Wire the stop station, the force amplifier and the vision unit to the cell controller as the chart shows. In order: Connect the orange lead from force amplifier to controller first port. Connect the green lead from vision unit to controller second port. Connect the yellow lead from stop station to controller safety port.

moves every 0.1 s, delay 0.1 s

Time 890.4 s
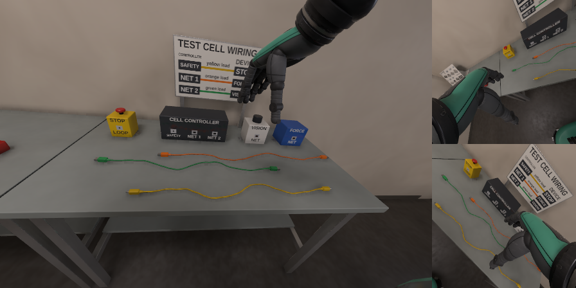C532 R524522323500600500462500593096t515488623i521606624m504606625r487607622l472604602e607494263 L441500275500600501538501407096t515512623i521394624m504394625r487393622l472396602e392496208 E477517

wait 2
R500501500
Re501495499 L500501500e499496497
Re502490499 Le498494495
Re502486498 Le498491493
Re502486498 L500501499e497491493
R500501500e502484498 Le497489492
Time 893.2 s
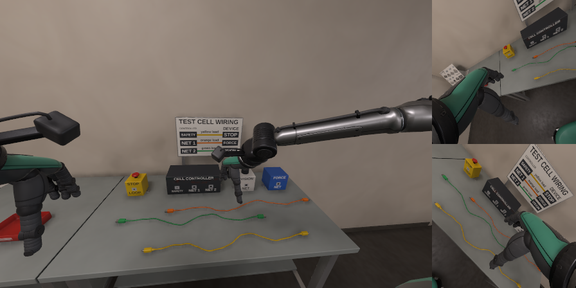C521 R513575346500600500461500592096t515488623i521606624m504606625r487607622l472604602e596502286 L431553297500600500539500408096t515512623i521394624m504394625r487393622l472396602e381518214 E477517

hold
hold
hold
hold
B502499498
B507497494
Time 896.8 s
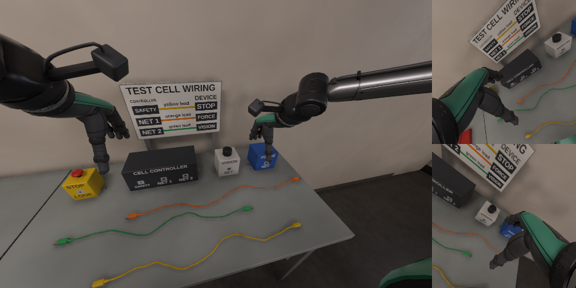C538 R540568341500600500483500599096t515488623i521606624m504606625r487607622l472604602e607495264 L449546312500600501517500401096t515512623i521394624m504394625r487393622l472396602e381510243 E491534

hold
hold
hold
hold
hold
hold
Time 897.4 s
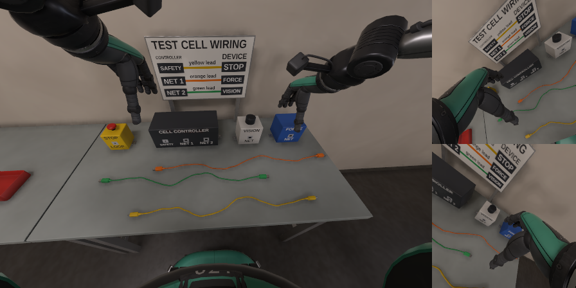C548 R554564337500600500495500600096t515488623i521606624m504606625r487607622l472604602e611491252 L460543319500600500505500400096t515512623i521394624m504394625r487393622l472396602e384507259 E498543

Lm500501500
Li498500500m500515500r500508501l500501501
Li496500500m500547485r500538496l502520507
Li495500500m501554465r502562471l505552498
Lm502539454r502551451l507561471
Li498500500m502516466r503523453l505538452
Ll502511465
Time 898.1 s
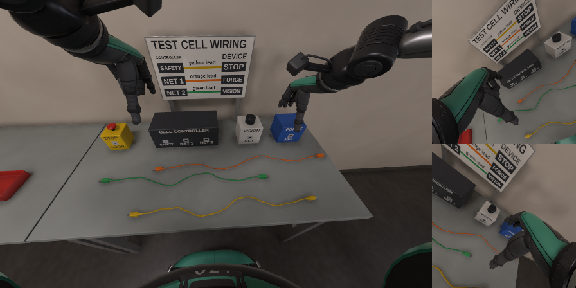C548 R554564337500600500495500600096t515488623i521606624m504606625r487607622l472604602e611491252 L460543319500600500505500400073t515512623i516396624m505452590r489456592l477450598e384507259 E498543

Ll500499484
Lr500500498
Rm500499500 Lr500500499
Ri498500500m500485500r500492501l500499501 Ll500500499
Ri496500500m500453485r500462496l502480507
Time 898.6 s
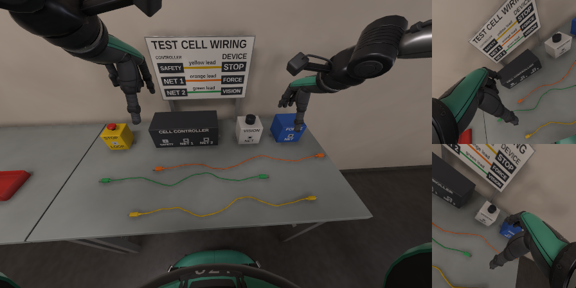C548 R554564337500600500495500600096t515488623i521606624m504606625r487607622l472604602e611491252 L460543320500600500505500400072t515512623i515394624m506457575r490460567l479461561e384507259 E498543

Ri495500500m501446465r502438471l505448498
Rm502461454r503449450l507439471
Ri498500500m502484466r503477453l505462452
Rl502489465
Rr500500492l500501484
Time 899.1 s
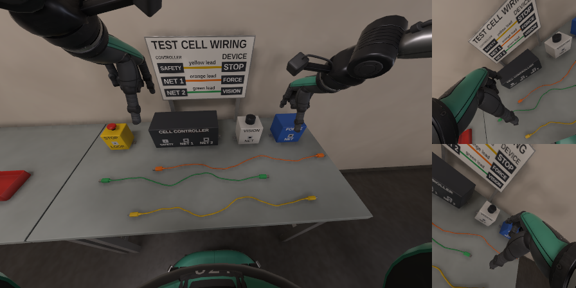C548 R554564337500600500495500600072t515488623i516604624m505546584r490541582l478541587e611491252 L460543320500600500505500400072t515512623i515394624m506457575r490460566l478461560e384507259 E498543

hold
R505504501500500498500t500505501i500495501r500500499l500500497 L499506501500500502500t500495501i500505501
R514512504500499495500t500511502i500489502 L497516503500500505500t500489502i500511502
R525522507501499491500t500512501i500488501 L494530506499500509500t500488501i500512501
R534529510501499488500t500512500i500487500 L492541509499500512500t500488500i500513500
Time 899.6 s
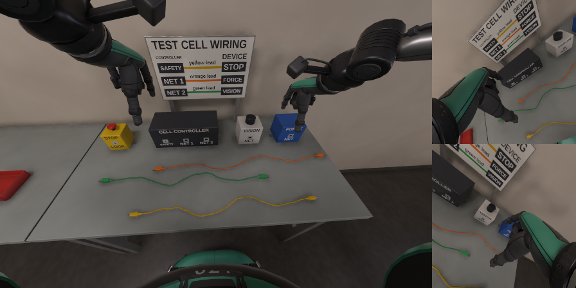C548 R556566338503600500495500600063t515493624i515599625m506543575r490540567l478539560e611492253 L459545320497600501505501400063t515507624i515401625m506457575r490460566l478461560e385507260 E498543

R539533511501499486500t500510500i500489500 L491547510499500514500t500490500i500511500e509505517
R541535512501498485500t500511500i500488500 L490550510500500515500t500489500i500512500e512504519
R542536511502498484500t500512500i500488500 L490551510500500516500t500488500i500512500e513506522
R542536511502498484500t500510500i500495500 L490552509500500516500t500490500i500505500e517508525
R542537511502498484500t500498500 L489552510500500516500t500502500e517509525
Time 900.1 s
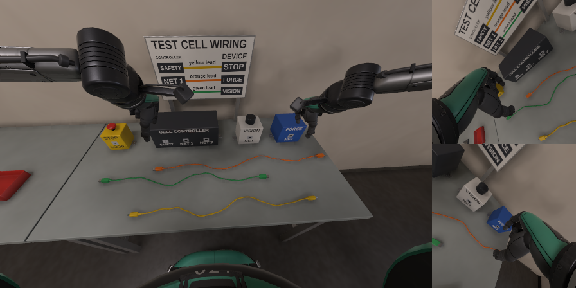C548 R576582343526597502492500600034t515512625i515579626m506543575r490540566l478539560e611495258 L454568325474597499505500400034t515488625i515421625m506457575r490460566l478461560e389510268 E498543

R542537512502498484500t500506499i500490499m500500498r500500499l501500499 L489552510500500516500t500494499i500510499m500500498r500500499l501500499e521512527
R542537512502498485500t500500499i500498500m500500499l501500500 L490551510499500516500t500500499i500502500m500499500e523515528
R542537512502499485500t500504500 L490552510499500516500t500496500e525516528
R542537511502499485500m500500501 L490552510500501515500i500497500m500500501
R541536511502498485500 L489551510500501515500
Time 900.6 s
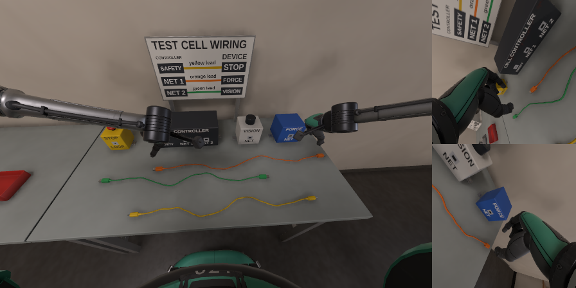C548 R596599349548588505489500599026t515517624i515573625m506543573r490540566l479539559e610503267 L448591329451587497505499400026t515483624i515427625m506456574r490460566l479461559e400517282 E498543

R538535511502498487500e495525522 L489547510500500513500r500500501
R535535510501499489500 L489544510500500510500e515532513
R530533509501499493500 L489538510501501506500e504535505
R525531507 L487535510e497534499
R520528506 L488529509e496528497
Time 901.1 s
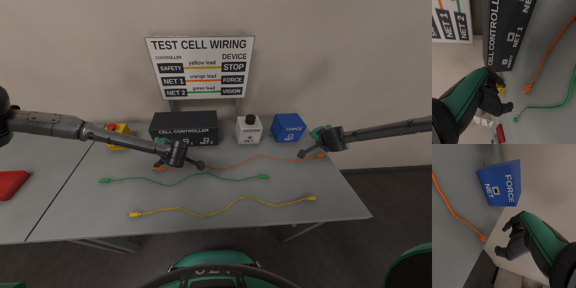C548 R617618355566574508487501599026t515519625i515575625m506543574r490540566l479539559e608515277 L441617335432574496505500400026t515481625i515425625m506457575r490460566l479461559e409531290 E498543

R517523505501500500500 L489523508500500500500e494523495
R512517503 L493517505e495518496
R506508501 Le497509497
hold
hold
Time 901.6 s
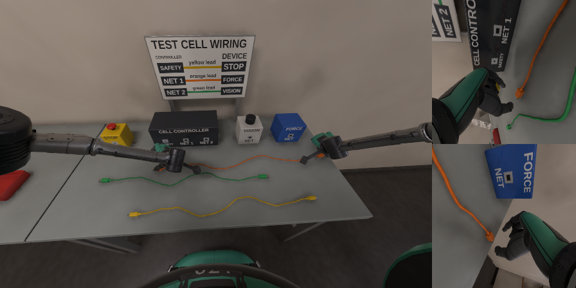C548 R625629357567574508487501599026t515519625i515575625m506543574r490540566l479539559e608523280 L437627338432573496505499400026t515481625i515425625m506457575r490460566l479461559e407541289 E498543

hold
L500500500
L501500500e492514493
Le487528487
L500501499e485535482
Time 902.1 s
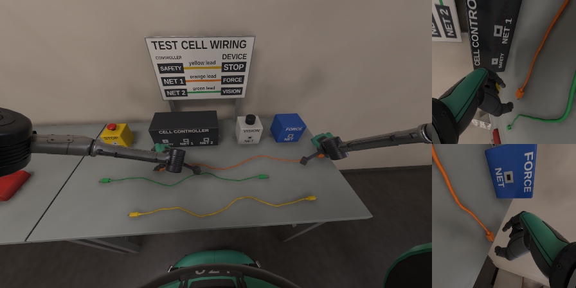C548 R625629357567574509487500599026t515519625i515575625m506543574r490540566l479539559e608523280 L437627339432573497504500400026t515481625i515425625m506457575r490460566l479461559e406543288 E498543

Le488535481
R500499500 Le491534480
L500501499e494533480
L500501499500500500500e496532479
Le499533479
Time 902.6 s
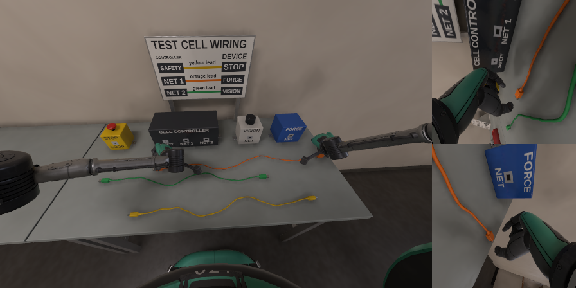C548 R625629357567574509487500599026t515519625i515575625m506543574r490540566l479539559e608523280 L437627339432573497505500400026t515481625i515425625m506457575r490460566l479461559e401560279 E498543

Le501532479
Le504532478
L501500500e507531478
Le510531477
L501500499e512530477
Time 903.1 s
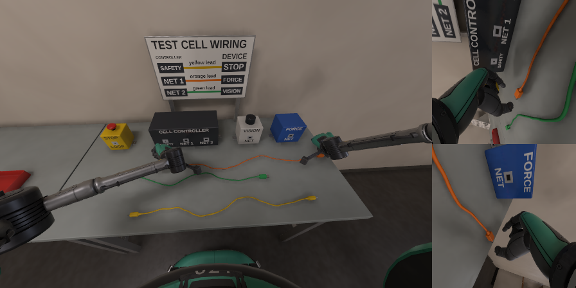C548 R625629357567574509487500599026t515519625i515575625m506543574r490540566l479539559e608523280 L437627339432573496505500400026t515481625i515425625m506457575r490460566l479461559e403576268 E498543

Le515530476
L501500500500500500500e519529475
L500500500e521527476
Le515518483
hold
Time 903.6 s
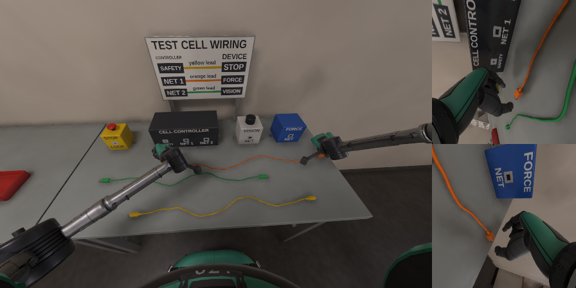C548 R625629357567574509487500599026t515519625i515575625m506543574r490540566l479539559e608523280 L437627339432573496505499400026t515481625i515425625m506457575r490460566l479461559e411591257 E498543

hold
L500500500
hold
hold
Re504503496
hold
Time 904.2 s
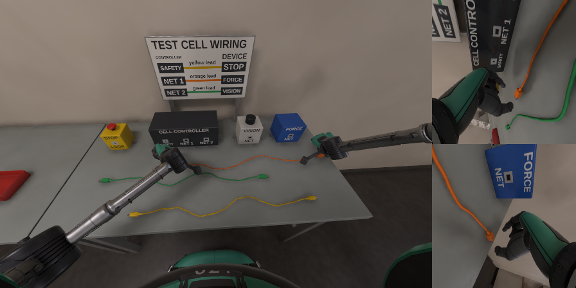C548 R625629357567574509487500599026t515519625i515575625m506543574r490540566l479539559e608523280 L437627339432573497505500400026t515481625i515425625m506457575r490460566l479461559e413593255 E498543

Re505506496
hold
hold
hold
R500490494
R501479489
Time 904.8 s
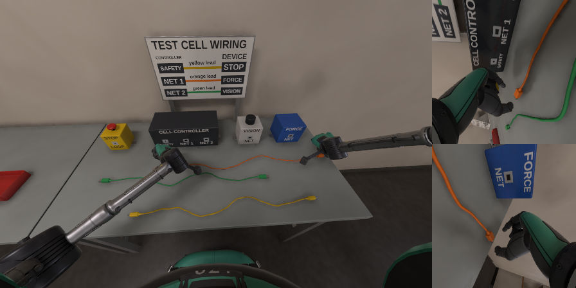C548 R625629357567574509487500599026t515519625i515575625m506543574r490540566l479539559e610525278 L437627339432573497505500400026t515481625i515425625m506457575r490460566l479461559e413593255 E498543

R501468483
R502464480
R501462478
R501461479e512479467
R501462479
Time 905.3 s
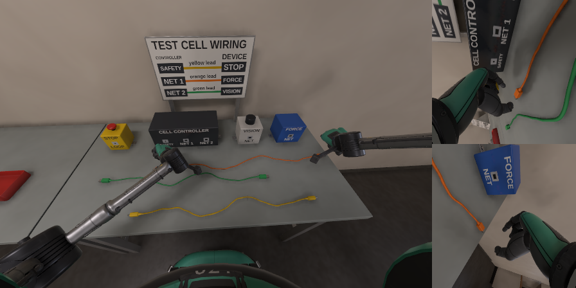C548 R625614349567574509486500599026t515519625i515575625m506543574r490540566l479539559e617516265 L437627339432573497505500400026t515481625i515425625m506457575r490460566l479461559e413593255 E498543

R502463480
R501470483
R501476487
R501487493499501499500
R501494497
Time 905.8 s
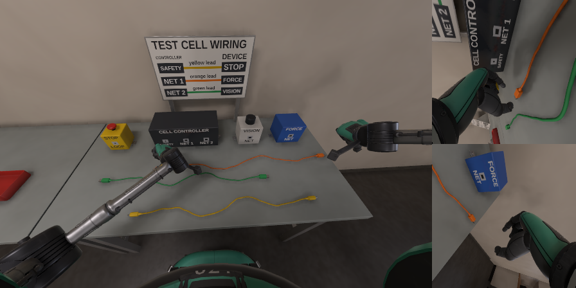C548 R625598340566574510486499599026t515519625i515575625m506543574r490540566l479539559e620506251 L437627339432573497505500400026t515481625i515425625m506457575r490460566l479461559e413593255 E498543

R501499500
hold
hold
hold
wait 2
R499500501
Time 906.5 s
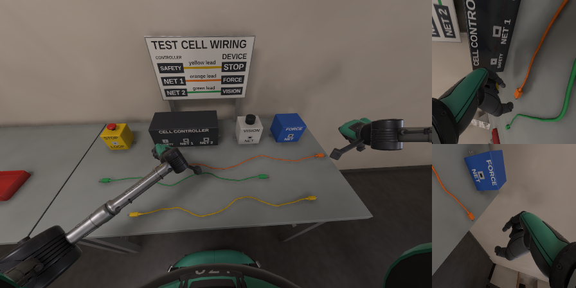C548 R625597340567574509487500599026t515519625i515575625m506543574r490540566l479539559e619505250 L437627339432573497505500400026t515481625i515425625m506457575r490460566l479461559e413593255 E498543

R497501503501498500500e505510496
R495501505e510519492
R494501506502497500500e512525490
R494500507502497500500e512528489
R493500508503496500500e512535487
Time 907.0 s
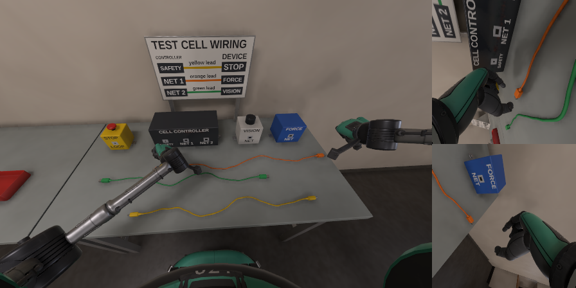C548 R623597342567574512484498599026t515519625i515575625m506543574r490540566l479539559e622511248 L437627339432573497505500400026t515481625i515425625m506457575r490460566l479461559e413593255 E498543

R493499509503497499500e512541485
R494497510503497499500e510547485
R496496509503498499500e506551485
R498496508503499499500e503554484
R500497506503500498500e498556486
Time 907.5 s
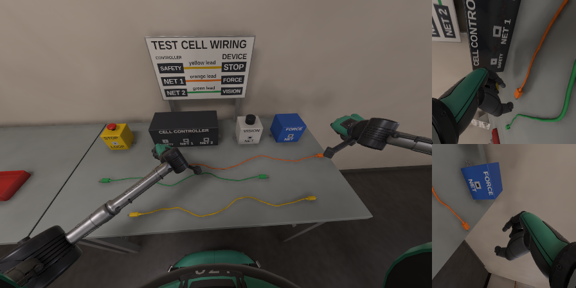C548 R621595347567572519479494598026t515519625i515575625m506543574r490540566l479539559e627532241 L437627339432573497505500400026t515481625i515425625m506457575r490460566l479461559e413593255 E498543

R502498504e493557487
R503499501501501499500e488557489
R505501499500502499500e483556491
R506504497499503499500e479553493
R506506495498503500500e476548495
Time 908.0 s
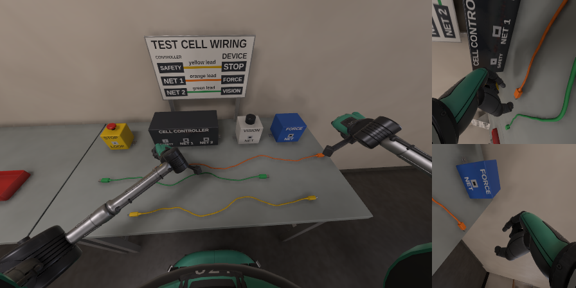C548 R623595348569570519481492598026t515519625i515575625m506543574r490540566l479539559e623559235 L437627339432573497505500400026t515481625i515425625m506457575r490460566l479461559e413593255 E498543

R505509494498503501500e475543496
R504510493497502501500e474539497
R503510492496502501500e475533499
R501510493496502501500e477527500
R501510494497501501500e481521500
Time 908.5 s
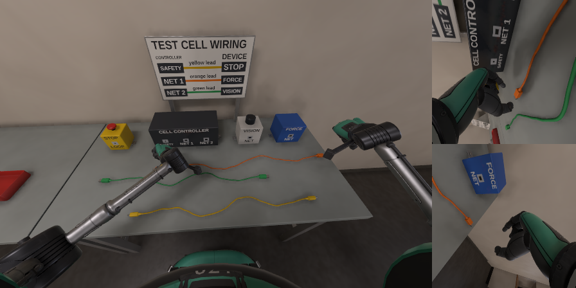C548 R625599344568573512486497599026t515519625i515575625m506543574r490540566l479539559e611581233 L437627339432573497505500400026t515481625i515425625m506457575r490460566l479461559e413593255 E498543

R500508495498501501500e485516500
R500505496498501501500e490510500
R500502498e494505501
hold
hold
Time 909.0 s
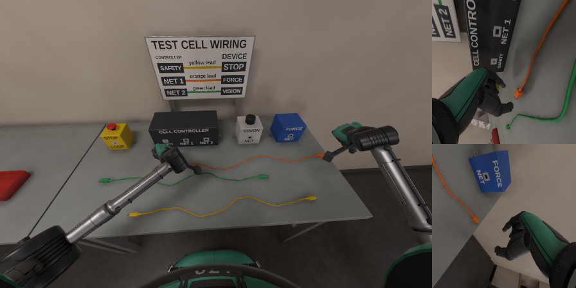C548 R625602342567574509487500599026t515519625i515575625m506543574r490540566l479539559e604588234 L437627339432573497505500400026t515481625i515425625m506457575r490460566l479461559e413593255 E498543

hold
R499509505
R499519511
R499526515
R499527516
R499528516
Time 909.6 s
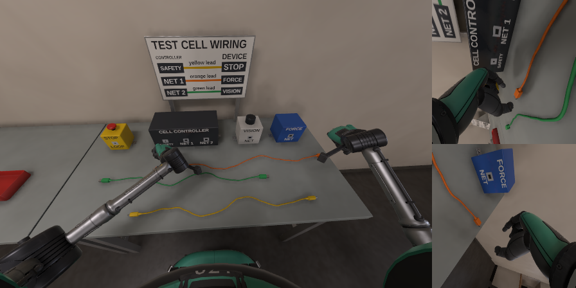C548 R625609346567574508487500599026t515519625i515575625m506543574r490540566l479539559e602589236 L437627339432573497505500400026t515481625i515425625m506457575r490460566l479461559e413593255 E498543

R499528516
R499528516
R498528515
R499525513
R499520511
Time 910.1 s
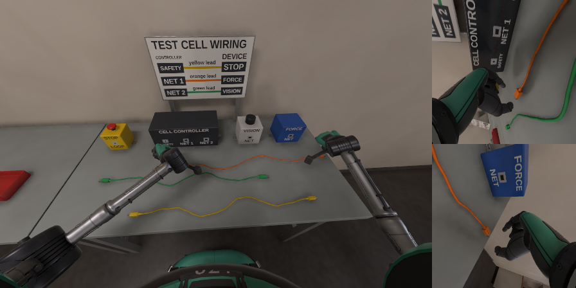C548 R625623354567574508487500599026t515519625i515575625m506543574r490540566l479539559e598592242 L437627339432573497505500400026t515481625i515425625m506457575r490460566l479461559e413593255 E498543

R499512507
hold
hold
hold
hold
hold
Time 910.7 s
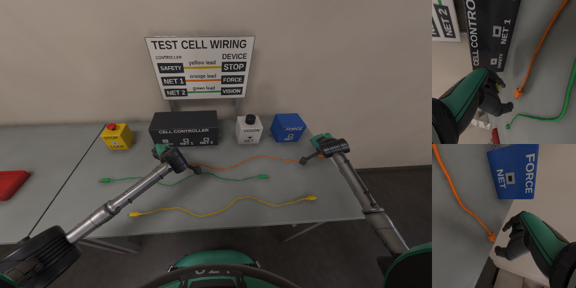C548 R624629357567574509487500599026t515519625i515575625m506543574r490540566l479539559e595593245 L437627339432573497505500400026t515481625i515425625m506457575r490460566l479461559e413593255 E498543

R501499500
hold
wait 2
R501505500500501499500t500506500i500495500 L500506499500499500500t500495500i500504500
R501511501501501498500 L500512499500498501500
R500516502501502497500t500505500i500495500 L500517499500497502500t500495500i500504500
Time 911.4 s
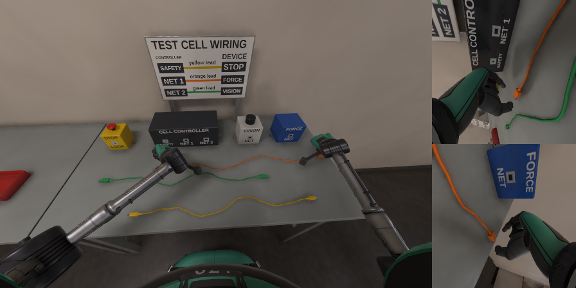C548 R625630357567573508488500599021t515522625i515573626m506543574r490540566l479539559e595593245 L437629339432573496506500400022t515479625i515427625m506457574r490460566l479461559e413593255 E498543

R501515503500502497500t500505500i500495500 L499516500500497502500t500495500i500504500
R501514502500502497500t500504500i500495500 L499515500500497502500t500495500i500504500
R500512502t500505500i500495500 L500512500500497502500t500495500i500504500
R500507501t500505500i500495500 L500507500t499495500i499504500
Rt499505500i500495500 Lt500495500i500504500
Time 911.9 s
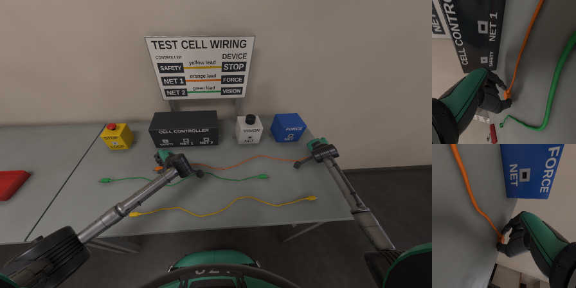C548 R625636358571571507490500600010t515529625i515565626m506543574r490540566l479539559e592595247 L437636338430571492511500401012t516471625i516433625m506457574r490460566l479461559e417595255 E498543

Rt500505500i500494500 L500500500t500495500i500504500
Rt500505500i501493500 Lt500495500i500505500
Rt500505500i501493500 Lt500495500i500505500
Rt500506498i501493498 Lt500499500i500501500
Rt501511496i502488495m500500497r500500498l500500498 Lt501494498i501506498m500500499r500500499
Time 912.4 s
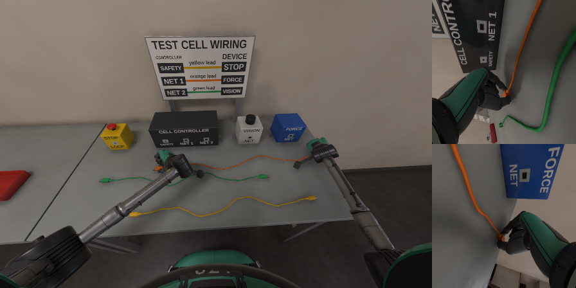C548 R625636359571570507490500600004t515533625i515561627m507543574r490540566l479539559e592595247 L437636339430571492511500401004t515466625i515438626m506457574r490460566l479461559e417595255 E498543

R500500499t502516494i503483493r500500497l500500497 L500498500t501488496i502511496m500500497r500500497l500500498
R498490500500501500500i503484494m500500497 L502488501t502484494i503515495
R496479501500500500500t502516495i503483494m500500497r500500497l501501497 L504476503500501500500t501489496i502509497m500500497r500500497l501500497
R494469502500497500500t501511497i502488496m500500497r500500497 L506469504500504500500t500494498i500506498m500500497r500500497
R492470501500493500500t501507498i501492498m500500497r500500497l500501498 L507470504500508500500m500500497l500500498
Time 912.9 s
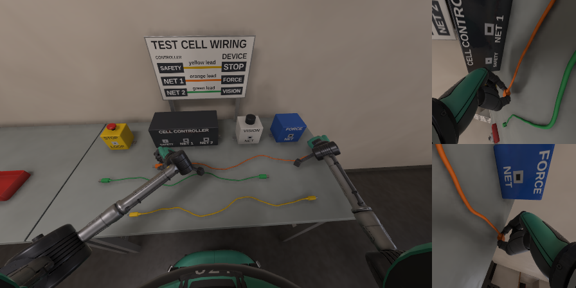C548 R624631359571570507490500600002t515534624i516560626m507544570r490540562l479540555e592594247 L438630339430571493510500400002t515464624i516438625m507456571r491460563l479461556e417594256 E498543

R491476500500489500500m500500497r500500497l500500498 L509476503500512500500m500500497r500500497l500500498
R490484498499486500500m500500497r499501498l500501498 L510483503500515500500t501494498m500500497l500499498
R490488498499484500500t501508498i501491497m500500497 L510490502500517499500
R489491498500484500500m500501498r500501499l500501499 L509492502500518499500m500499498r499499498l500499499
R489492499500483501500t501510497i502489497m500501498r500501499 L509493501500519499500
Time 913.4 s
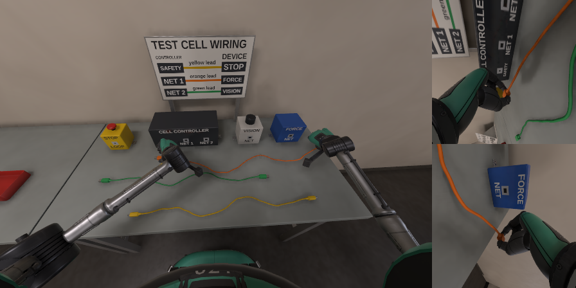C548 R619621359568570522469500595003t515534625i516560626m507544565r490541558l479541553e599590242 L442621341430571510486500401003t515465624i515438625m507456567r491460559l479460554e412592256 E498543

R489494498500482501500t501509497i501491497r500501498 L509494502501519500500t501492498i501507498m500499498l500499499e481490495
R491494498500482501500r500501499 L509495502501519500500t501493498r500499499
R491496498500482501500t501510497i501490497r500501499l500500499 L510496502500520500500
R491496499500481501500t501512496i502488496 L510496502500520499500r500499499
R490496498500480500500t501514496i502487496m500500499 L509496502500520499500t501491498i501508498r500499499l500500499
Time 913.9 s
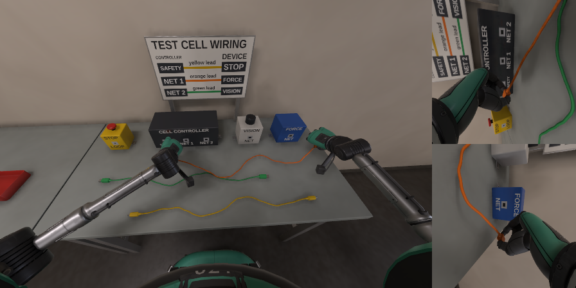C548 R613619359558570542441500581004t515534624i515560626m507545564r490542557l478541552e610581237 L448618343437570533454500411004t515465624i515438625m507455564r490458558l479459552e403587253 E498543

R490496498500481500500t502515495i503485495r499501499 L508496502500520499500t501490497i502510497m500500499
R490496498499481501500t502516495i503484494l500501500 L508496503500520499500t501488496i502511496r500499499
R491496499499481501500 L509496503500520499500t501487496i502513496
R493496499500481501500 L509496503500520499500t501486495i502514495m500500499l500499499
R493496499500481501500 L508496503500520499500
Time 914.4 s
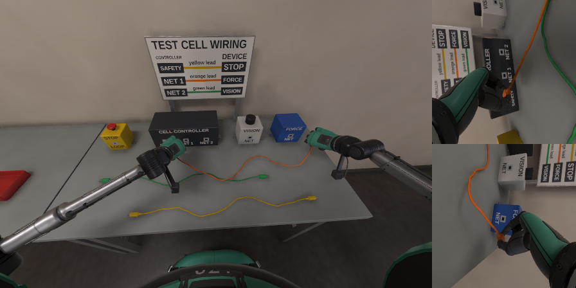C548 R607617359541571558418501557003t515534624i516560626m507545563r489543556l478542551e621564238 L453616345452571552426500432003t515464624i516439625m507455563r490457557l478459551e394581251 E498543

R493496499500481500500 L508496503500521499500
R490495500500481500500 L508496503500521500500r500500499
R489496500499481501500 L508496504500520500500
R490496501499482501500 L507496505500519499500
R491497502500482501500 L507496505500518499500
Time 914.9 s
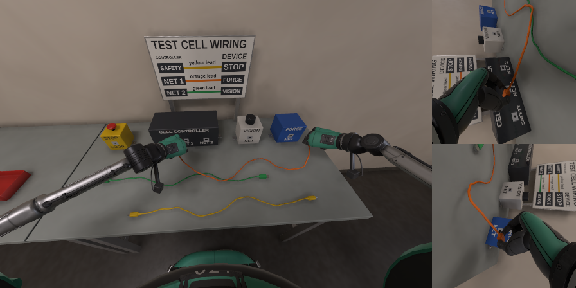C548 R602615359520571568404500528003t515534624i516560626m507545563r489543556l478542551e622562240 L458614347473571565408500462003t515464624i516439625m507455563r490457556l478458551e388572252 E498543

R492497503500483500500 L507497506500517499500
R492497504500484500500t502514495i501486495 L507498507500517499500
R492498508500486500500t502513496i501487496 L505498510500516500500
R492499512500488501500t502508498i501492498 L504498514500514500500
R495501517499492500500i501492498l501499500 L503500519500509500500t502489496i502512496
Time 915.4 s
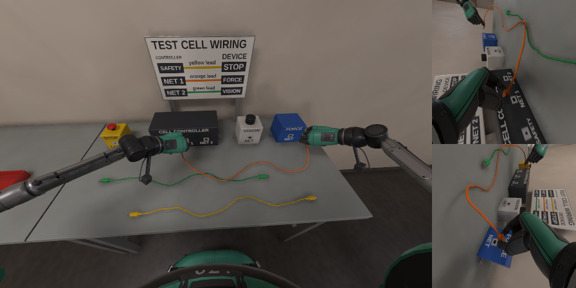C548 R597614361501570571400500501003t515534624i515560626m507545563r489543556l478542551e617568246 L462613351493571570401500490003t515464624i516439625m507455563r490457556l478458551e385564257 E498543

R498502519m500500501r500500501l501499501 L501502522t502490497i502510497
R499502514t501508498 L500502515t501495499i500506499
Lm500500501r500500501l501501501
Rm500500501
Rr500499500 Lt501494498i501506498
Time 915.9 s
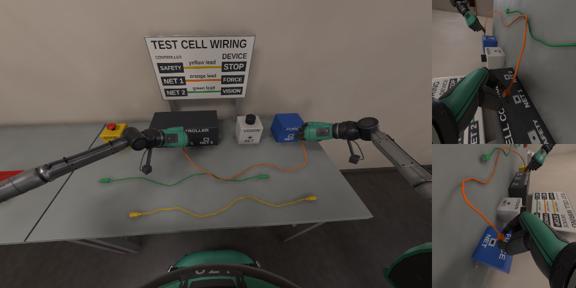C548 R596615367497571570400500496004t516534625i515560626m507545564r490543557l478541552e612571255 L463614358497571570400500496004t515465624i515438626m507455563r490457556l478458551e388562263 E498543

Rt500508498
hold
hold
hold
hold
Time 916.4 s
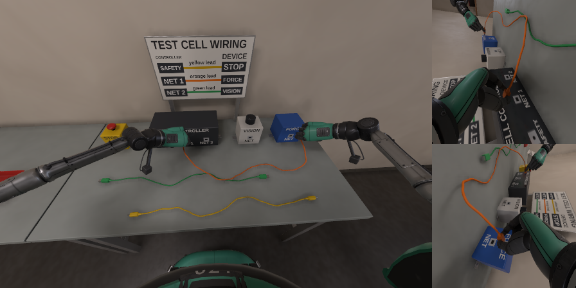C548 R596615367497571570400500496004t515534625i515560626m507545564r490542557l478541552e612571255 L463614358497571570400500495004t516465624i515438625m507455564r490457557l478459551e388562263 E498543

hold
Lm500501501r500500501l500500501
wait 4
R500506501499499500500 L499508501499501500500
R500513503498499500500 L498516503498502500500
R499519505498499500500 L498521506
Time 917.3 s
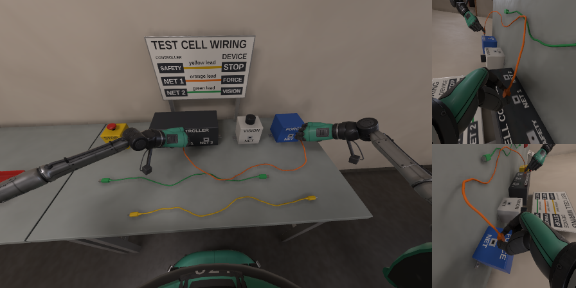C548 R596615368497571570400500495004t515534625i515560626m507545564r490542557l478541552e612571256 L463615358497571570400500496003t516465624i515438625m507456564r490457558l478459552e388562263 E498543

R499520507498499500500 L498521507498501500500
R500517507 L498519507
R500512507 L499514508
R500506504 L500508505
Lt499494499i501507498
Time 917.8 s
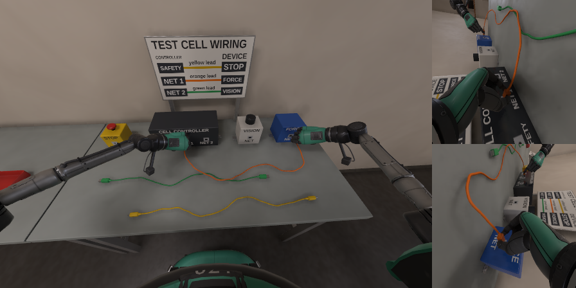C548 R596624371496573568400500494004t515534625i515560626m507545564r490542557l478541552e607574262 L462625362499573568400500498003t516465624i515438625m507456564r490457558l478459552e392565266 E498543

hold
hold
hold
R500500500
hold
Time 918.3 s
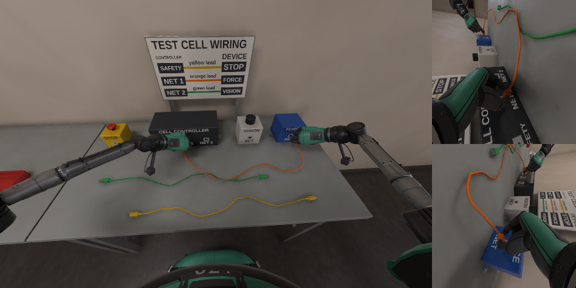C548 R596625371496573568400500494004t515534625i515560626m507545564r490542557l478541552e607574262 L462625362498573568400500498003t515465625i515439625m507456564r490457558l478459552e392566266 E498543

hold
R499501502 L500499500500499499500
R498501504500500499500 L500499499500497498500
R497502506 L499499499500496498500t502494498i501506498e498498499
R497501506 L499500499499496498500
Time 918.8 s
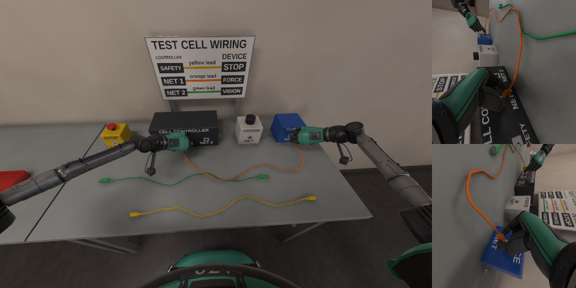C548 R595625372496573568400500494004t515534625i515560626m507545564r490542557l478541552e606574263 L462625362498573568400501496003t515465625i515439625m507456564r490457558l478459552e392566266 E498543

R498501506 L501500502
R500499505 L502501504
Ri502491497 L503501506
Rt500510497i502489496r500501500 L502502507
R500500502t500512497i502488496m500500499r500501499l500500499 L501501507
